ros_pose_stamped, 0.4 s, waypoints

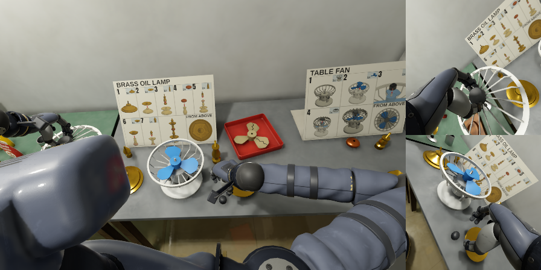R 395 -137 121, 0 0 -100, 80 59 0, 46, tips 15 16 124, 24 77 125, 6 77 125, -10 40 66, -22 39 59. L 450 370 288, 0 -1 -100, -100 0 0, 32, tips 16 -21 124, 25 -68 125, 7 -67 125, -10 -43 56, -22 -42 51. Camera 28 -159 820, 64 12 -76, 8 -99 -8
right_pose: {position: {x: 0.3951, y: -0.1367, z: 0.1208}, orientation: {x: 0.451, y: 0.893, z: 0.000, w: 0.000}}
right_gripper: {position: 0.0463}
right_thumb: {thumb_x: 0.0149, thumb_y: 0.0161, thumb_z: 0.1241}
right_index: {index_x: 0.0237, index_y: 0.0774, index_z: 0.1254}
right_middle: {middle_x: 0.0063, middle_y: 0.0775, middle_z: 0.1254}
right_ring: {ring_x: -0.0102, ring_y: 0.0401, ring_z: 0.0664}
right_little: {little_x: -0.0217, little_y: 0.0391, little_z: 0.0594}
left_pose: {position: {x: 0.4499, y: 0.3696, z: 0.2878}, orientation: {x: 0.708, y: -0.706, z: 0.002, w: 0.002}}
left_gripper: {position: 0.0320}
left_thumb: {thumb_x: 0.0160, thumb_y: -0.0207, thumb_z: 0.1245}
left_index: {index_x: 0.0247, index_y: -0.0680, index_z: 0.1254}
left_middle: {middle_x: 0.0069, middle_y: -0.0674, middle_z: 0.1252}
left_ring: {ring_x: -0.0099, ring_y: -0.0426, ring_z: 0.0558}
left_little: {little_x: -0.0219, little_y: -0.0420, little_z: 0.0508}

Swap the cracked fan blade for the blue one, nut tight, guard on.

right_pose: {position: {x: 0.3949, y: -0.1347, z: 0.0314}, orientation: {x: 0.459, y: 0.889, z: 0.000, w: 0.000}}
right_gripper: {position: 0.0466}
right_thumb: {thumb_x: 0.0149, thumb_y: 0.0162, thumb_z: 0.1241}
right_index: {index_x: 0.0238, index_y: 0.0775, index_z: 0.1251}
right_middle: {middle_x: 0.0061, middle_y: 0.0781, middle_z: 0.1251}
right_ring: {ring_x: -0.0103, ring_y: 0.0401, ring_z: 0.0666}
right_little: {little_x: -0.0215, little_y: 0.0391, little_z: 0.0591}
left_pose: {position: {x: 0.4502, y: 0.3696, z: 0.2878}, orientation: {x: 0.708, y: -0.706, z: 0.002, w: 0.002}}
left_gripper: {position: 0.0173}
left_thumb: {thumb_x: 0.0201, thumb_y: -0.0567, thumb_z: 0.1124}
left_index: {index_x: 0.0208, index_y: -0.0483, index_z: 0.1188}
left_middle: {middle_x: 0.0061, middle_y: -0.0518, middle_z: 0.1190}
left_ring: {ring_x: -0.0101, ring_y: -0.0421, ring_z: 0.0563}
left_little: {little_x: -0.0215, little_y: -0.0420, little_z: 0.0508}
